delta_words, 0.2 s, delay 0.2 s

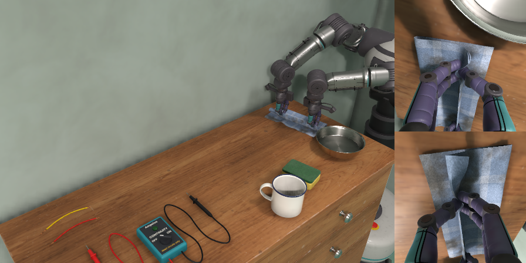R 298 752 1247, 11 98 13, 65 -17 74, 0, tips 0 -4 96, 8 3 97, -8 3 97. L 391 751 1167, 11 99 13, -65 17 -74, 0, tips 0 4 96, 8 -4 98, -8 -4 97. Camera 1559, 0 56 83, 100 0 0

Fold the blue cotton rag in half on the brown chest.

R right 0 tipaway 0 open 4t500490500i500512500m500511500 L right 0 tipaway 0 open 4t500511500i500490500m500489500
